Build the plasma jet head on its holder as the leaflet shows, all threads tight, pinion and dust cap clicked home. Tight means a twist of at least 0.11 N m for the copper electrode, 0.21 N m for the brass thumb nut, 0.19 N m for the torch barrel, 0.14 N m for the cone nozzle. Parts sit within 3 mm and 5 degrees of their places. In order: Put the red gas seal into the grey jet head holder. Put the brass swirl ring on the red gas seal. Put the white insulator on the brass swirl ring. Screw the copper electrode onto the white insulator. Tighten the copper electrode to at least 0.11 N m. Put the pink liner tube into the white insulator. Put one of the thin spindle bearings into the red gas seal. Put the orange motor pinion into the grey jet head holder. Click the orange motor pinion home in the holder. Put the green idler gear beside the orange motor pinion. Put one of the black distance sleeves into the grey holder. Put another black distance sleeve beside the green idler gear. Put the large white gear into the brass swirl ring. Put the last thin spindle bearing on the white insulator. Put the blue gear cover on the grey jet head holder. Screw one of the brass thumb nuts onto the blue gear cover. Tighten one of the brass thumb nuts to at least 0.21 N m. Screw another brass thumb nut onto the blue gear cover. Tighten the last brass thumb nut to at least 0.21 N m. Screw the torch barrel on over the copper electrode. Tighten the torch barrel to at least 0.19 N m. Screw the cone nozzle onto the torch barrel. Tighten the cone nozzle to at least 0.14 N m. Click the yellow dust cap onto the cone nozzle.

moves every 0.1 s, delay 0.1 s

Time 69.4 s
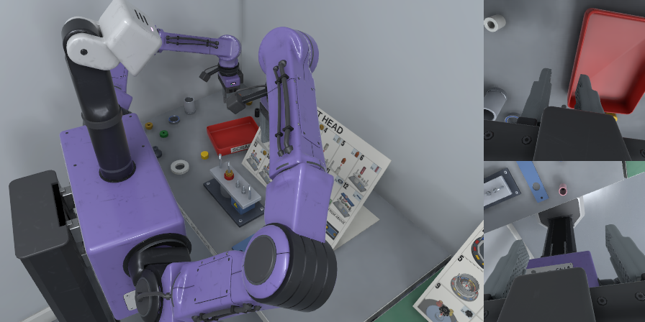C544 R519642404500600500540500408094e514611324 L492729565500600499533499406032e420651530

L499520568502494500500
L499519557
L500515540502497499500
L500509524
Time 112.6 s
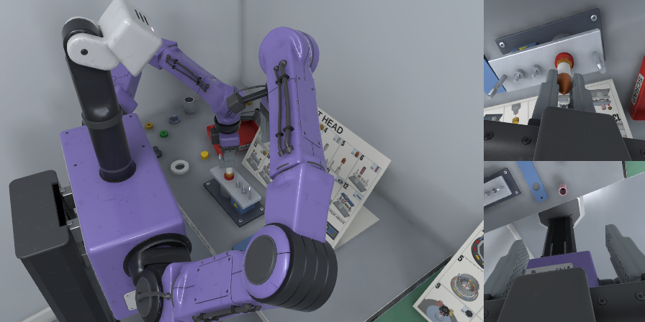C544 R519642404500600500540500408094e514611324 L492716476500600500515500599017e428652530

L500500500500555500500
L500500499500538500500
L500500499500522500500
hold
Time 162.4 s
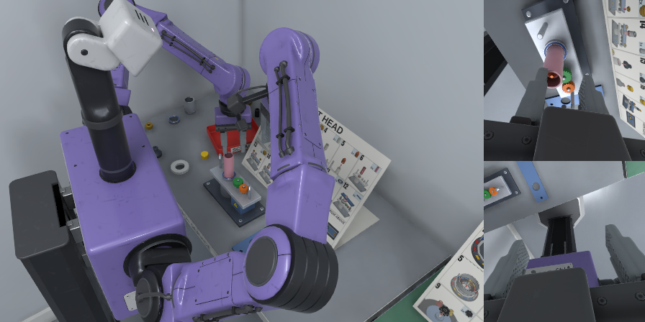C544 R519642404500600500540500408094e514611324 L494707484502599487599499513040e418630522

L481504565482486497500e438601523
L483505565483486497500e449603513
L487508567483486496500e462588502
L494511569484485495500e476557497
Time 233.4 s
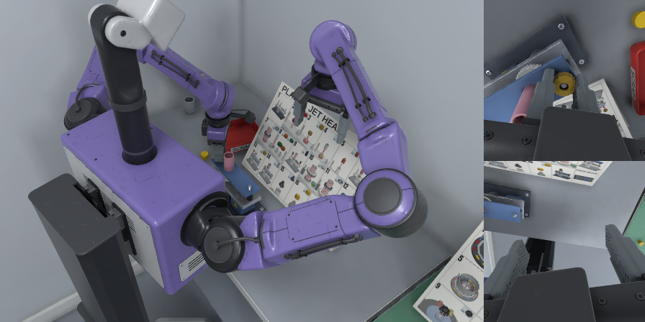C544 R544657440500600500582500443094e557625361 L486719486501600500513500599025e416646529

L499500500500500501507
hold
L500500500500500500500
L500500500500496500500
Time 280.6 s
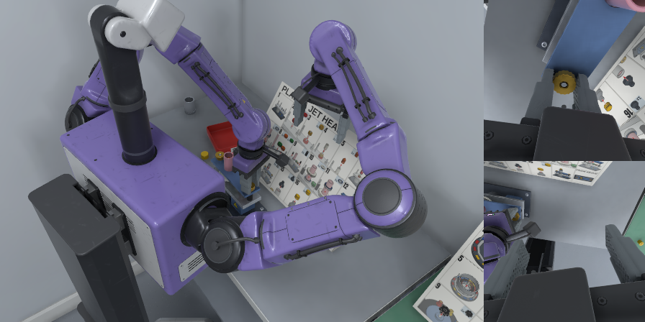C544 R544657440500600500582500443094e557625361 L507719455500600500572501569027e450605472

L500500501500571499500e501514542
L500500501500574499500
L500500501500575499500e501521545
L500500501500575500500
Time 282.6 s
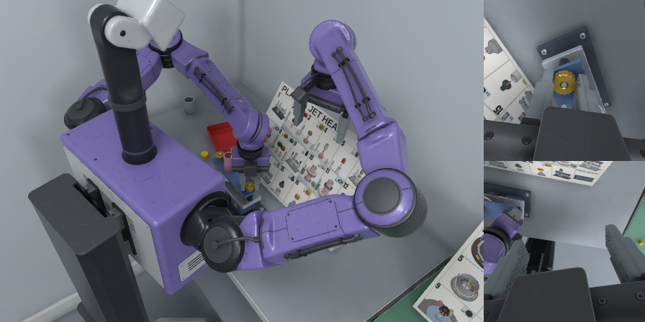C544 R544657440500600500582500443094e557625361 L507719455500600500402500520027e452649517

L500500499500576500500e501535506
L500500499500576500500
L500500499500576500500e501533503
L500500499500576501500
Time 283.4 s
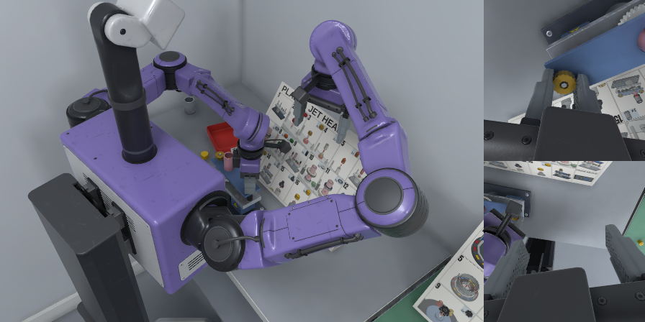C544 R544657440500600500582500443094e558625361 L507719455500600500527500596028e452669519

L499500500500574500500e500532496
L500500501500559500500
L500500500500541500500
L500500500500523500500
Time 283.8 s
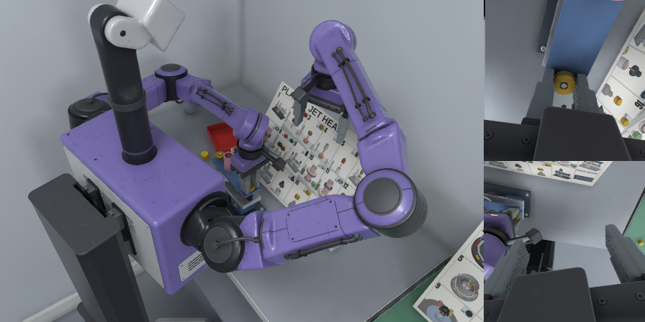C544 R544657440500600500582500443094e557625361 L507719455500600500583500556027e452677518

L500500500500512500500
hold
hold
hold
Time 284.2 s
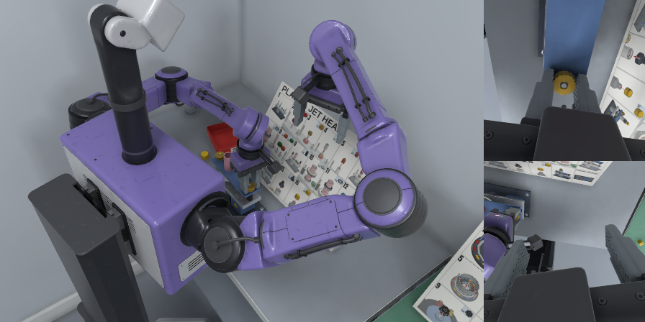C544 R544657440500600500582500443094e557625361 L507719455500600500586500551027e452678517

hold
L500500500500502500526
hold
hold
L500500500
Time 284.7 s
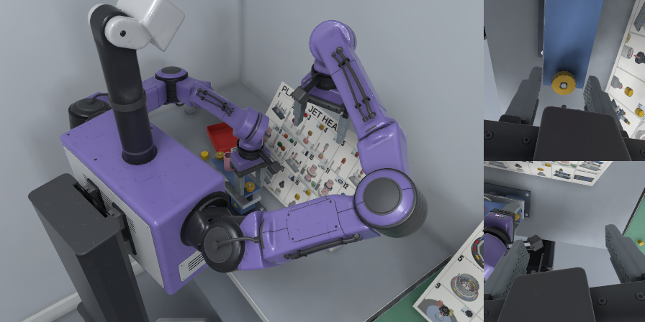C544 R544657440500600500582500443094e557625361 L507719455500600500587500550053e452678517

hold
hold
L500500500500489500500
L500500500500468500500
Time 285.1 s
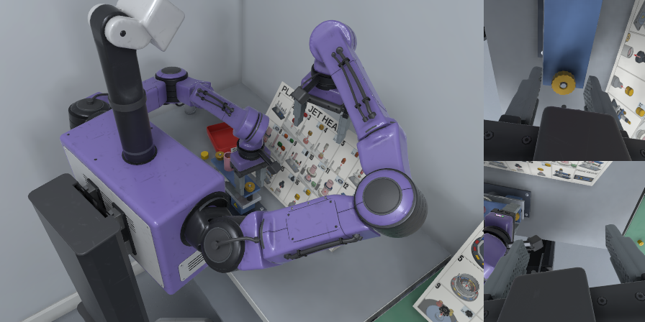C544 R544657440500600500582500443094e557625361 L507719455500600500586500551053e452678517

L500500500500449500500e500478504
L500500500500437500500e500477503
L500500500500433500500
L500499501500431500500e500473502
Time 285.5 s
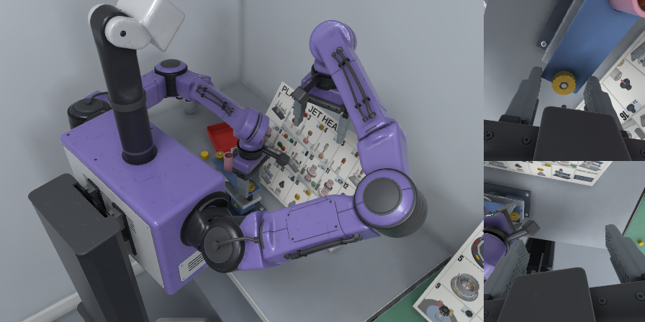C544 R544657440500600500582500443094e557625361 L507720455500600500542500591053e452670518

L500499501500431500500
L500499500500430500500e500472500
L500499500500430500500
L500500500500430500500e500474498
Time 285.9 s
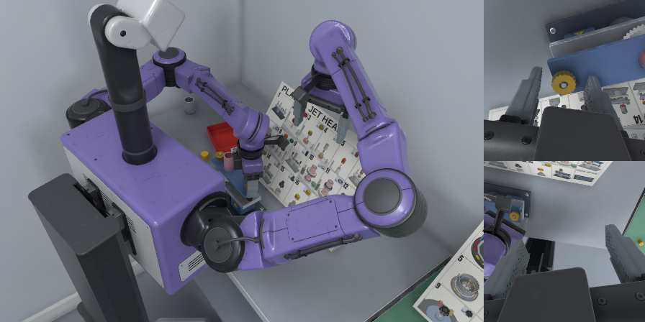C544 R544657440500600500582500443094e557626361 L507720455500600500468500595053e452661519

L500500500500430500500
L500500500500431500500e500474496
L499492501500439500500
L498479504500454500500
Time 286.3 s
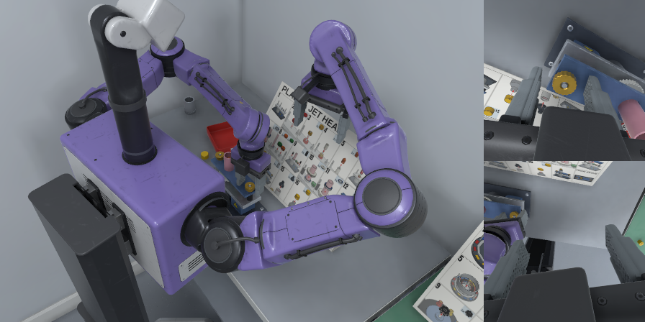C544 R544657440500600500582500443094e557625361 L507719455500600500412500548053e452653518

L495467510500467500500
L492461519500473500500e476470506
L488461528500475500500e468474510
L485464536500475500500
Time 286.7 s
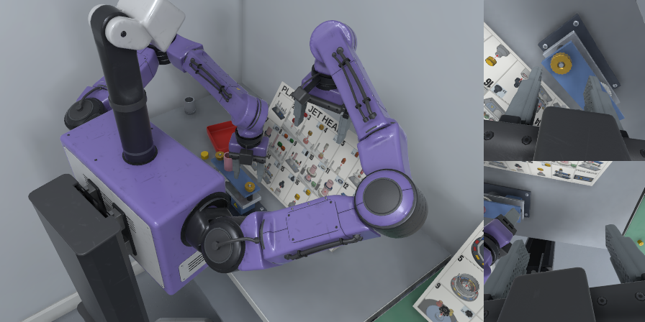C544 R544657440500600500582500443094e557625361 L505709460500600500401500515053e446643519

L482472542500475500500
L479482546500475501500
L478491550500475501500e453497515
L477497552500475501500e452503515
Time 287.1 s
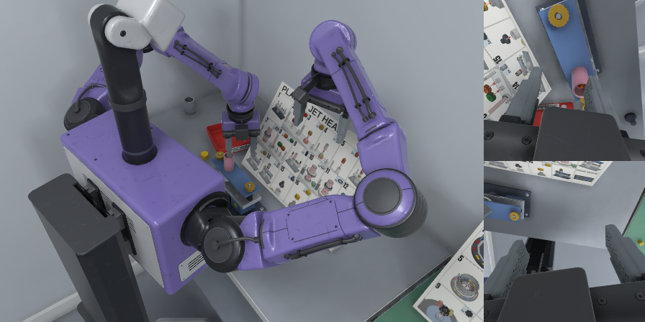C544 R544657440500600500582500443094e557625361 L499701473500600500401500487053e432638523

L477502553500475501500e453507513
L477507553500475501500e454509511
L477511552500475500500e456512509
L477513552500475500500
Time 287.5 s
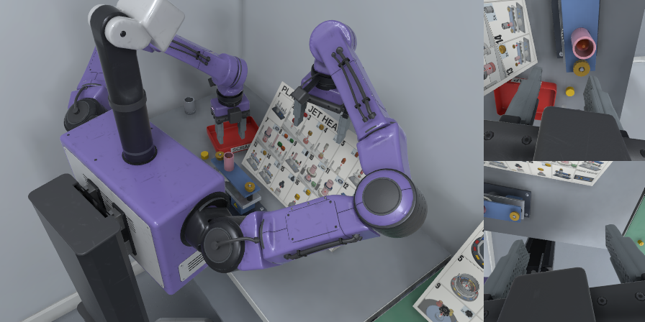C544 R544657440500600500582500443094e557626361 L492703490500600499408500460053e417641527

L477515552501475501500
L477516551501475501500
L477516551501475501500
L478516551500475500500e466515500
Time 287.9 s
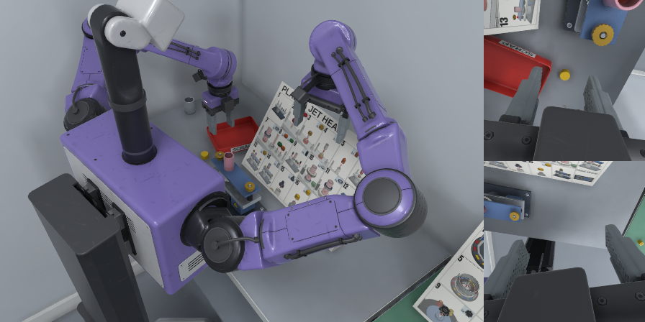C544 R544657440500600500582500443094e557625361 L485707506500600500423500437053e404644528

L478515551500475500500e468518500
L478515551500475500500
L477516551501475501500
L477516551501475501500
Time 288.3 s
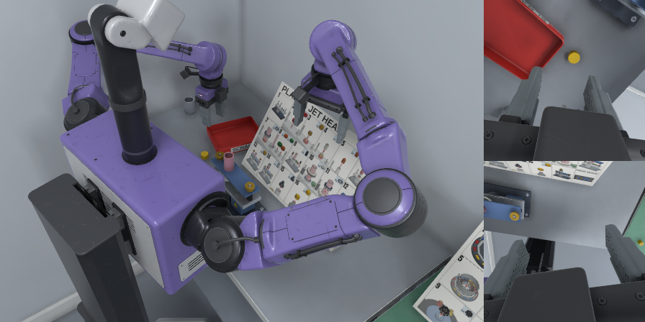C544 R544657440500600500582500443094e557625361 L478713525500600499445500416053e395650528

L478515551501475501500
L478515551500475500500
L478515551500474500500
L477516551500474500500
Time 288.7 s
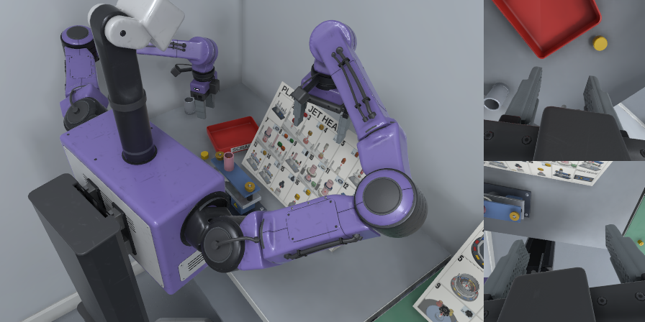C544 R544657440500600500582500443094e557625361 L472717539500600499467499405053e389653527

L477516551501475500500e490510498
L477516551501475500500e493510499
L478515551501475501500e497508500
L478515551501475501500
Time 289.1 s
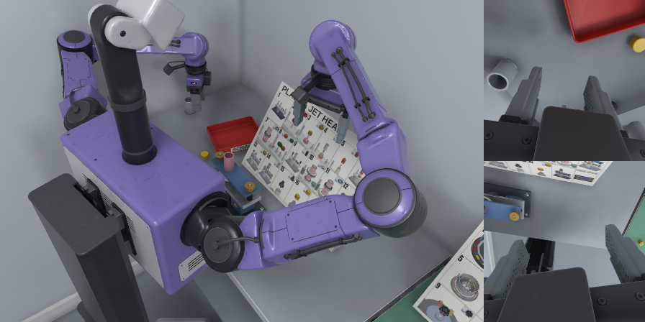C544 R544657440500600500582500443094e557625361 L465722555500600499495499400053e386655527

L478515551501475500500
L478516551501475500500
L479516547501476500500
L482515541501479500500
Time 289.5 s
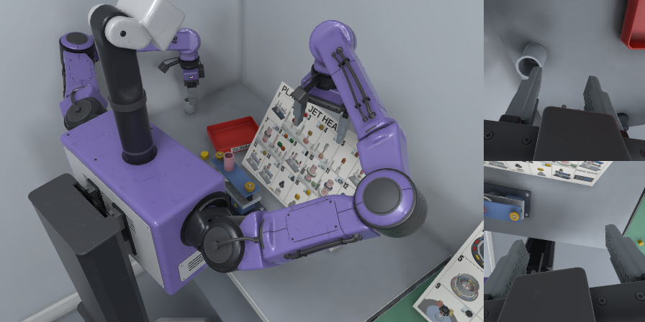C544 R544657440500600500582500443094e557625361 L458727571500600499522499402053e388657527

L486513530501484500500
L492508518
L496504508500495500500
hold
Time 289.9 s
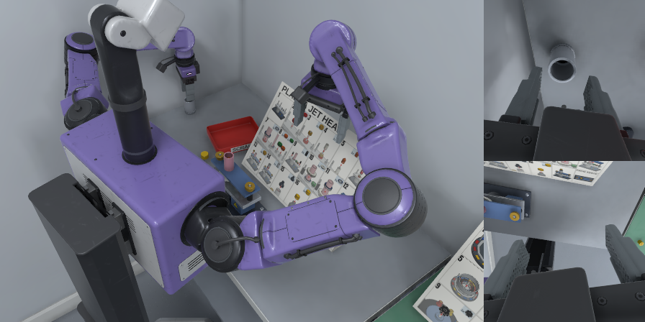C544 R544657441500600500582500443094e557625361 L454730579500600500535500406053e390657528

hold
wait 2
L502508501
L502517501501500500500
L502526501
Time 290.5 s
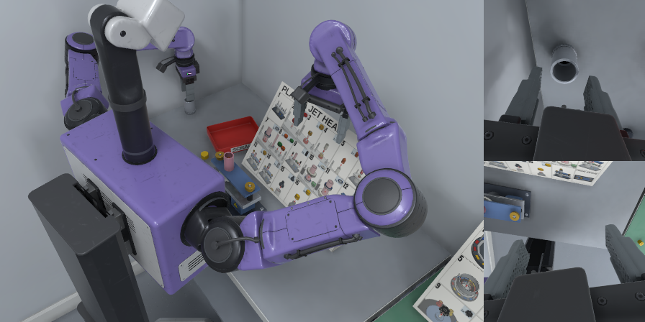C544 R544657440500600500582500443094e557625361 L455732579500600499536500407053e391657528

L501530500e504511502
L500528500
L500522500
L500514500
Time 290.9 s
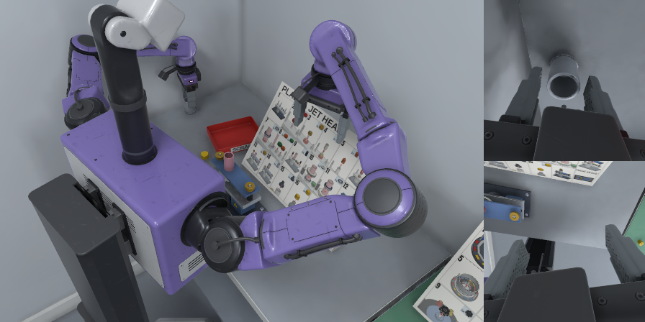C544 R544657440500600500582500443094e557626361 L455740579500600500536500407053e392660529

hold
hold
hold
hold
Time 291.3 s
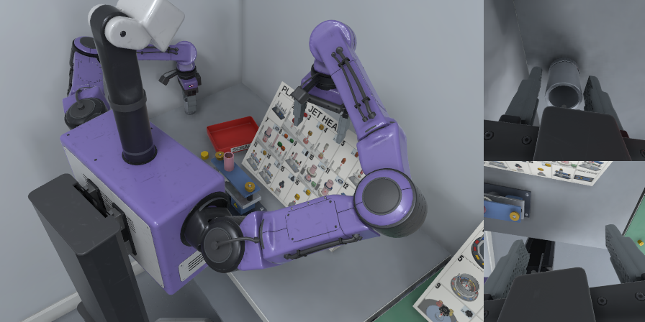C544 R544657440500600500582500443094e557625361 L455743579500600500536500407053e393661529

L500500500500500500460
L500500500500500500460
L500499500500500500460
L500500500500500500490
L500499500500500500490
L500499500500500500490
L500497499
L502487495500496500500
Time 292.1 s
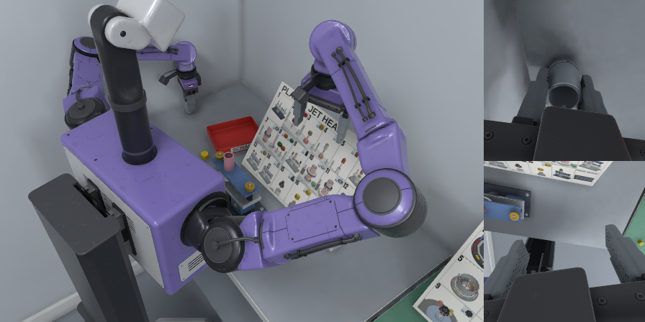C544 R544657440500600500582500443094e557625361 L455743579500600500536500407037e393661529

L504476488500491500500
L509469476500484500500
L513469464500479500500
L516472455500476500500
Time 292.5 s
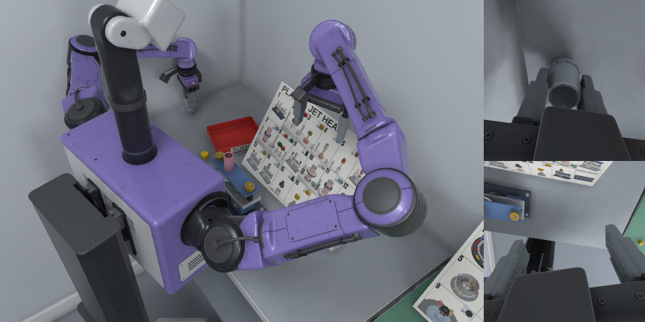C544 R544657441500600500582500443094e557625361 L457736575500600501546500411037e389658528

L517474451499474500500
L518476449499474500500e491493496
L519476449499473500500
L519477448499473500500
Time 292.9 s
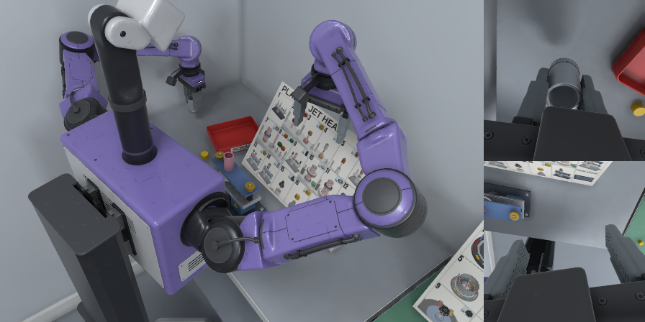C544 R544657440500600500582500443094e557625361 L462728560500600501568500427037e386655527

L519476448499473500500
L519477447499473500500
L519476448499474500500
L518476447499474500500
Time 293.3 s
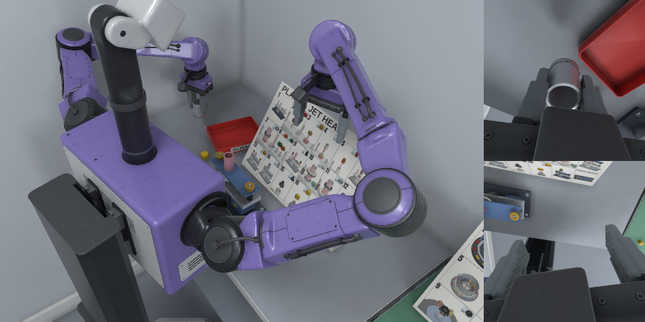C544 R544657440500600500582500443094e557625361 L468721544500600500587500450037e387651526

L518477448500474500500e513483500
L518477448500473500500
L519477448500473500500
L519477448499473500500
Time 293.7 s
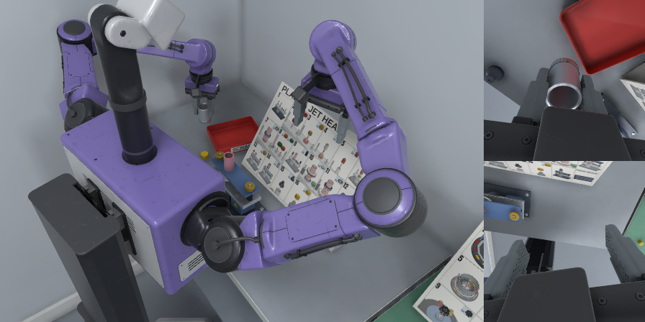C544 R544657440500600500582500443094e557625361 L474712525500600501598500480037e391644526

L519476448499474500500
L518476448499474500500
L518476448499474500500e527468490
L518477448499473500500e528468488
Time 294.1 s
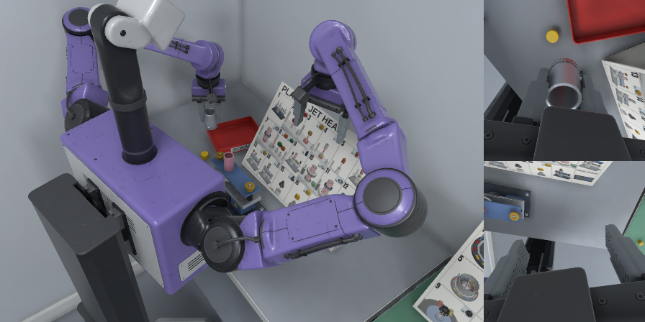C544 R544657440500600500582500443094e557625361 L480706511500600500600500505037e399634524

L519477448500473500500
L519477448500474500500e531457476
L519478448500474500500e531450466
L519483448499474500500e531447456
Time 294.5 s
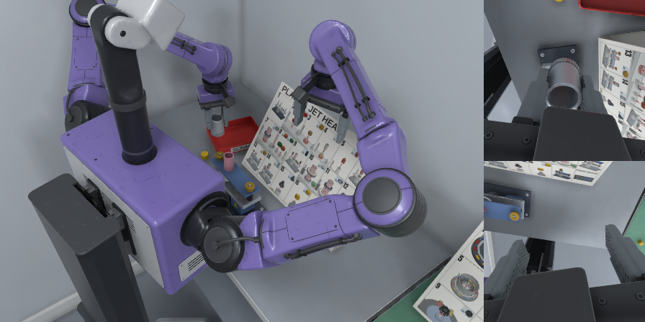C544 R544657441500600500582500443094e557625361 L485699495500600501594500534037e409621517

L518491449499474499500e532450450
L515505457499476499500e531459452
L512515468500479499500e528470459
L507516482500486499500e520483473
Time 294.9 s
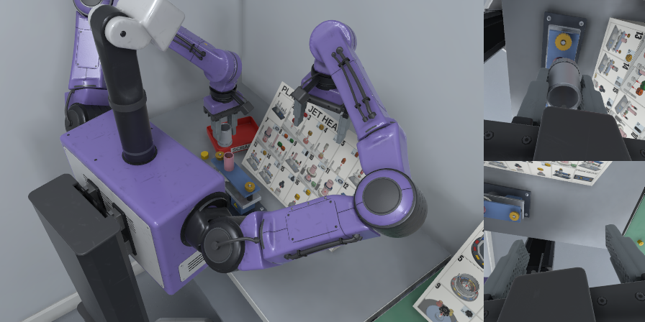C544 R544657440500600500582500443094e557625361 L491697479499600500581500558037e419607502

L504510492
hold
hold
hold
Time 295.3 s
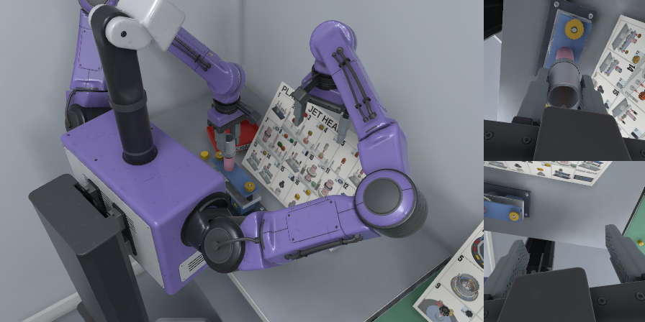C544 R544657440500600500582500443094e557625361 L492700476500600500576500565037e422605499

hold
hold
hold
L501501500e503498497
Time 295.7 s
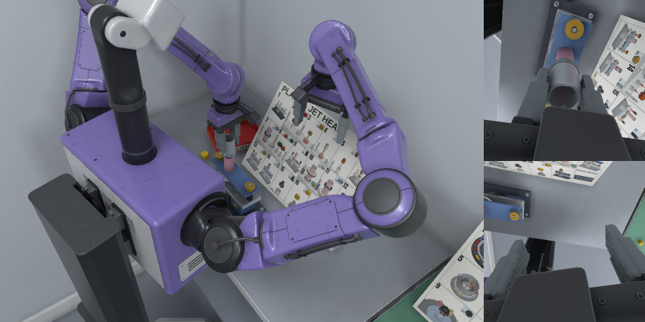C544 R544657440500600500582500443094e557625361 L492700476500600500576500565037e422605499

L501503500e504497494
L501504500e505496492
L501505499e505496491
L501506500e505497494
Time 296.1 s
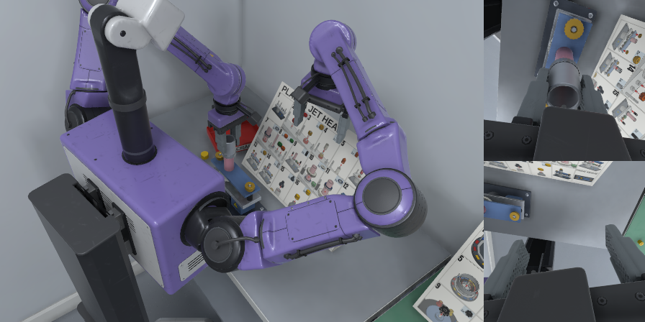C544 R544657440500600500582500443094e557625361 L492701476500600500576500565037e423604497

L500507500e505499496
L500506500
hold
hold
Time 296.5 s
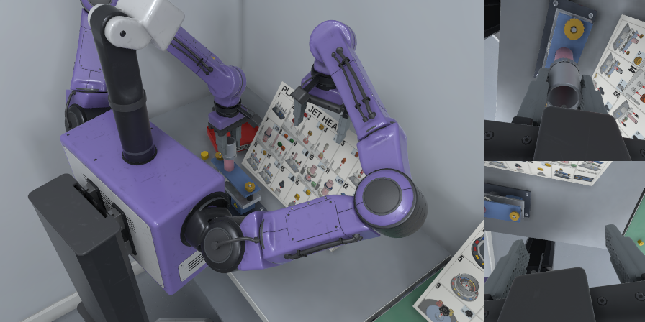C544 R544657440500600500582500443094e557625361 L492703476500600501576499565037e424603496

hold
hold
L500499500499500500500
L500496500
L500495500
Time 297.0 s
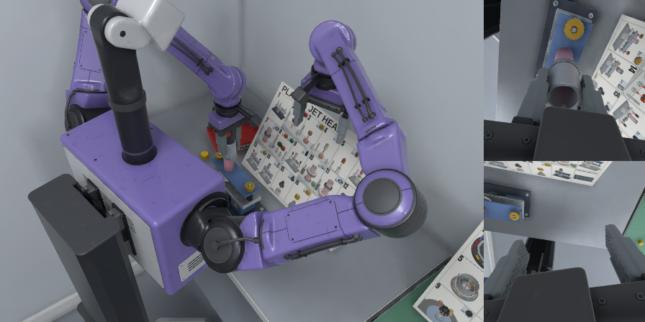C544 R544657440500600500582500443094e557626361 L493702476500600500576500565037e424603496

hold
L499497500
hold
hold
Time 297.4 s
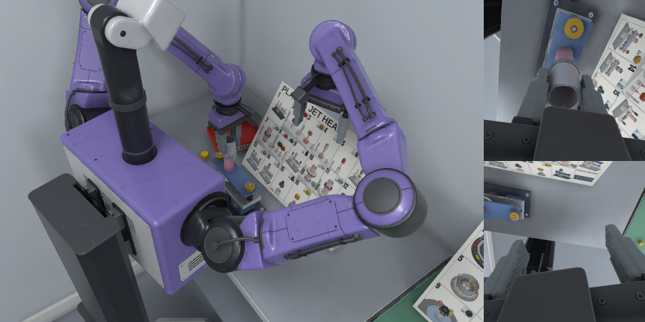C544 R544657440500600500582500443094e557625361 L492701476500600500576500565037e423603496

hold
L500502501
L500503501
L500505501
L500506500
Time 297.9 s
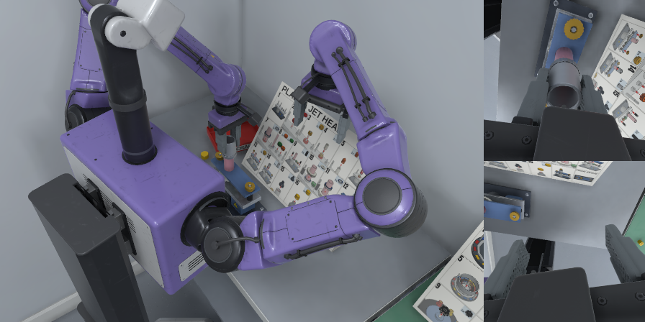C544 R544657440500600500582500443094e557625361 L492702476500600500576500565037e423603496

hold
hold
hold
L500500500
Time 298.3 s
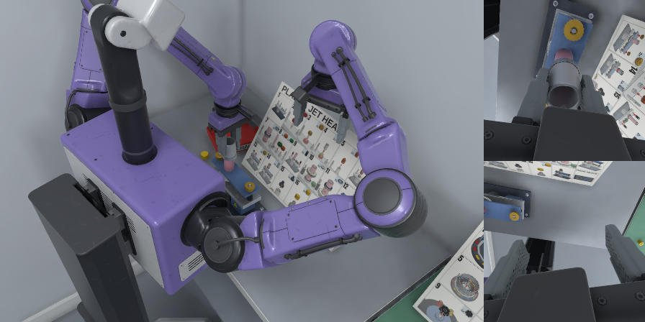C544 R544657440500600500582500443094e557625361 L492703476500600500576500565037e424604496

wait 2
L500507500e505499496
L500514500e510497491
L499522500e515498490
L500525499500500500500e518499489
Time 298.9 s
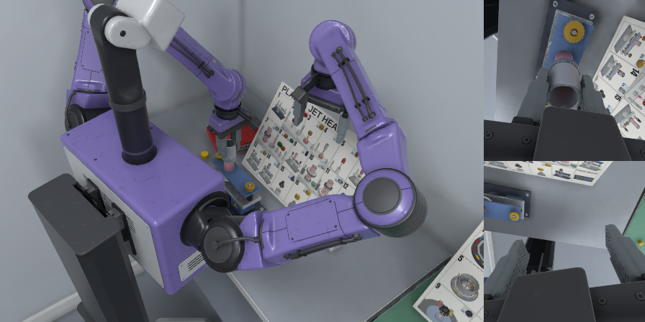C544 R544657440500600500582500443094e557625361 L492708476500600500576500565037e427603494

L500524499e517500489
L500519500500504500500e514500492
L499512500500523500500e507506506
L499506500500545500500e500513523
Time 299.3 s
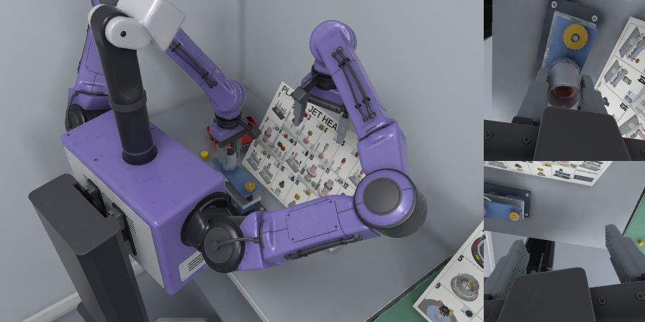C544 R544657440500600500582500443094e557625361 L492714476500600500580500561038e431603492

L499503500500562500500e496520535
L501501500499571499500
L501501500499574500500e493529540
L500501500499576500500
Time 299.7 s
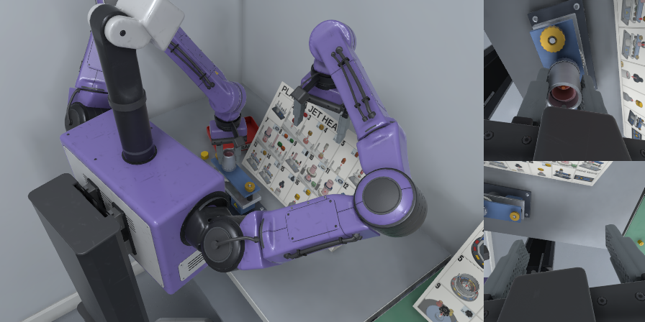C544 R544657440500600500582500443094e557625361 L492714476500600500600500494037e430610502

L500501500499576500500e494533537
L500501500499576500500
L500501500499576500500e496535532
L500501500499576500500
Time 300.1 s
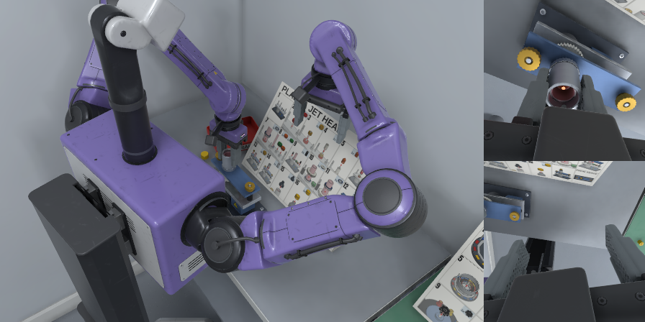C544 R544657440500600500582500443094e557625361 L492714476500600500563500422037e428619513

L500501500499576500500e497535526
L499501500499576501500
L499501500499576501500e498533520
L499501501500576501500
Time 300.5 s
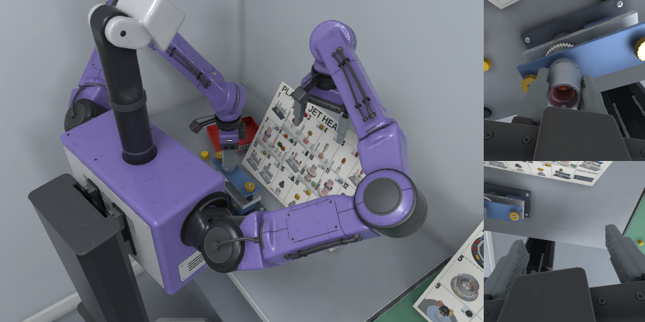C544 R544657440500600500582500443094e557625361 L493714476500600500485500401037e427629520

L499501501500576501500e499532516
L499501501500576501500
L499501501500575501500e500531513
L499501501500576501500
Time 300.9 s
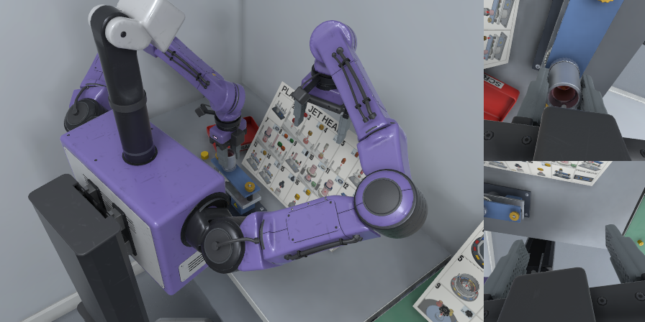C544 R544657440500600500582500443094e557626361 L492714476500600500417500444037e427638525

L500501502500576501500e501529510
L500501502500576501500
L500500502500576501500e502527507
L500500502500576500500
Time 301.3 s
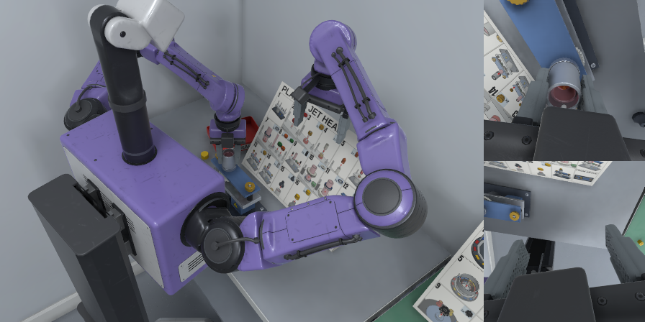C544 R544657440500600500582500443094e557625361 L492714476500600500406500533037e427647528

L500500502500576500500e501528505
L500500502500576500500
L500500502500576500500e503526502
L501500502500576500500
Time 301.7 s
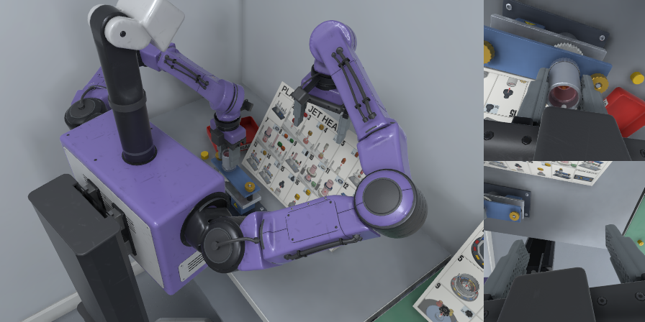C544 R544657440500600500582500443094e557625361 L492714476500600500452500587037e427655529

L501500501500576500500e502526502
L501500501500576500500
L501500501500576500500e504527499
L501500501500576500500e503531499
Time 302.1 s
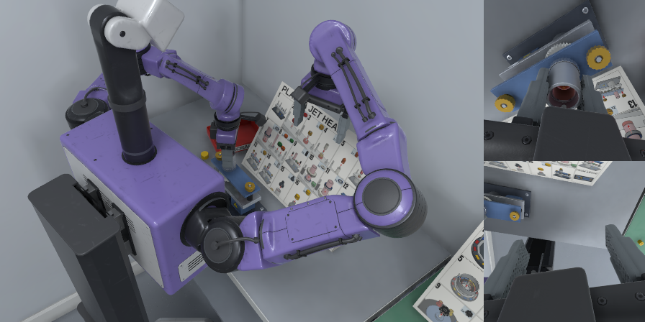C544 R544657440500600500582500443094e557625361 L492714476500600500532500595037e427663530

L501500501500576500500e503535498
L501500501500572500500
L501500500500553500500
hold
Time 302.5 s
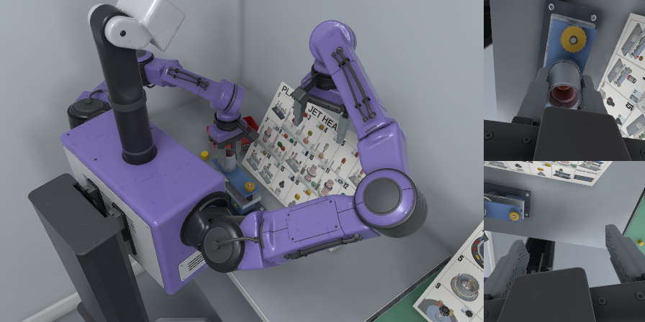C544 R544657440500600500582500443094e557625361 L492714476500600500589500546037e428673529

L500500500500513500500
hold
hold
hold
